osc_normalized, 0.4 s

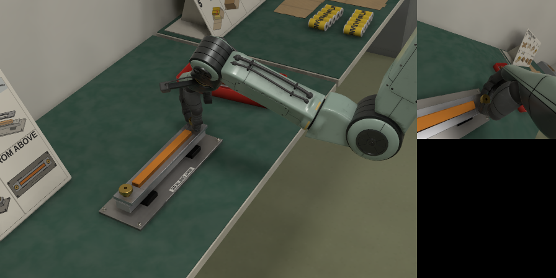R 618 145 922, 0 0 -100, 87 -49 0, 19, tips 20 36 149, 31 75 150, 8 75 150, -13 51 68. Camera -263 870 1737, 60 -52 -61, -68 -74 -4

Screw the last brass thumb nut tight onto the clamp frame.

[0.000, -0.001, 0.005, -0.005, -0.004, -0.160, 0.92, 0.000, 0.000, 0.000, 0.000, 0.000, 0.000, 0.000, 0.000, 0.000, 0.000, 0.000, 0.000]
